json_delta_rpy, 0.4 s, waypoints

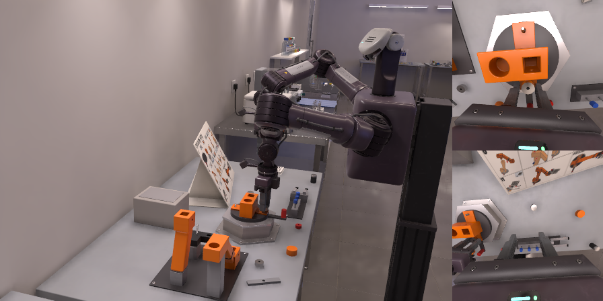R 486 -98 1042, 0 0 -100, 10 -99 0, 46. L 396 125 904, 0 0 -100, -8 -100 0, 32. Base. Camera 43 1473 1525, 34 -90 -29, -93 -36 4

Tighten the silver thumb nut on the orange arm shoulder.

{"right": {"position": {"x": 0.0, "y": 0.3, "z": 0.1}}, "left": {"position": {"x": 0.2, "y": -0.5, "z": 0.0}, "rotation": {"roll": 0.0, "pitch": 0.0, "yaw": 49.0}}, "base": {"forward": -0.1, "left": -0.1, "turn_left": 0.0}}
